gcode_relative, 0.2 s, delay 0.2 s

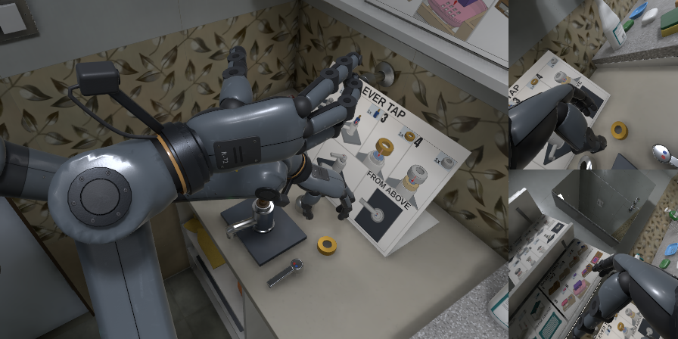R 536 75 579, 57 82 7, 82 -57 2, 96, tips 17 -13 122, 29 106 123, 6 107 125, -18 107 121. L 691 202 124, 9 1 -100, -98 20 -8, 51, tips 16 -13 124, 27 -80 125, 6 -81 125, -13 -40 66. Camera 409 -247 780, 18 67 -72, 96 -26 0

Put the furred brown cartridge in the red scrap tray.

T2 G91 G1 X-28.0 Y19.7 Z11.1 A2.6 B-1.4 C-13.0 S50.6
